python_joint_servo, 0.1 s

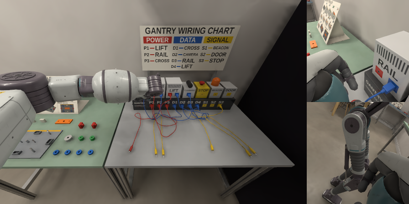R joints 77 138 -121 134 121 -48 -131, -24 -472 11, -4 0 -100, 2 100 0, 12, tips 24 36 133, 26 81 136, 8 54 93. L joints 112 28 -98 101 48 -101 159, 809 72 166, 46 -15 -87, -24 -97 4, 11, tips 24 -36 133, 26 -81 135, 9 -54 93. Torso joints 478. Base. Head 0 37. Camera 204 -2 605, 80 0 -60, 0 -100 0
right.servo_j([1.349, 2.404, -2.111, 2.331, 2.119, -0.842, -2.284])
right.gripper.move(0.012)
right.move_thumb(0.024, 0.036, 0.133)
right.move_index(0.026, 0.081, 0.136)
right.move_middle(0.008, 0.054, 0.093)
left.servo_j([1.958, 0.490, -1.717, 1.762, 0.836, -1.760, 2.771])
left.gripper.move(0.011)
left.move_thumb(0.024, -0.036, 0.133)
left.move_index(0.026, -0.081, 0.135)
left.move_middle(0.009, -0.054, 0.093)
torso.move(0.478)
base.move(0.000, 0.000, 0.000)
head.move(0.000, 0.647)

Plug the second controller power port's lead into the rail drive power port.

right.servo_j([1.349, 2.403, -2.109, 2.330, 2.121, -0.844, -2.283])
right.gripper.move(0.011)
right.move_thumb(0.024, 0.035, 0.133)
right.move_index(0.026, 0.080, 0.135)
right.move_middle(0.008, 0.055, 0.093)
left.servo_j([1.959, 0.639, -1.724, 1.931, 0.793, -1.547, 2.611])
left.gripper.move(0.012)
left.move_thumb(0.024, -0.035, 0.133)
left.move_index(0.026, -0.080, 0.135)
left.move_middle(0.009, -0.055, 0.092)
head.move(-0.003, 0.647)
